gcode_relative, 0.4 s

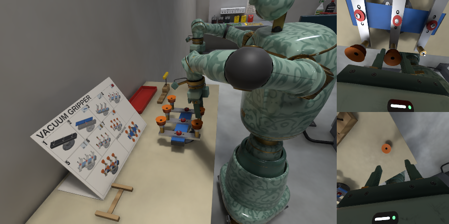R 361 -363 181, 0 0 -100, -57 -82 0, 64. L 395 147 141, -12 3 -99, -32 -95 1, 41. Base. Camera 466 777 566, 8 -83 -55, -100 -5 -7

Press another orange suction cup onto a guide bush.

T2 G91 G1 X0.1 Y0.1 Z-6.7 A0.0 B0.0 C0.0 S29.7
